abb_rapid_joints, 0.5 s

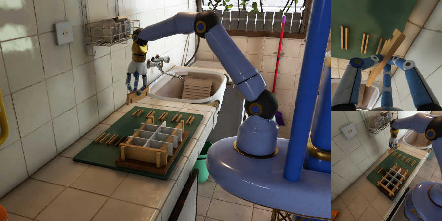R joints 16 35 -2 74 4 62 -9, 617 -165 136, 16 -1 -99, 97 -17 16, 4, tips 0 -18 146, 5 4 145, -4 4 146. Torso joints 523. Base. Camera 46 1035 592, 31 -87 -38, -94 -33 0
MoveAbsJ [15.9,35.4,-2.2,73.8,3.6,62.1,-9.1], vmax, fine, tool0;
g_MoveTo 4.2;
Set_thumb [0.0,-18.1,146.2];
Set_index [5.4,3.7,145.4];
Set_middle [-4.4,3.6,146.1];
Set_torso [523.0];
Set_base [0.0,0.0,0.0];

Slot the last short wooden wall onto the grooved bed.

MoveAbsJ [8.0,25.7,-7.8,87.4,3.5,60.8,16.4], vmax, fine, tool0;
g_MoveTo 28.7;
Set_thumb [0.0,9.6,129.7];
Set_index [-23.5,-13.3,118.5];
Set_middle [26.4,-15.4,117.3];
Set_base [0.1,0.0,0.0];
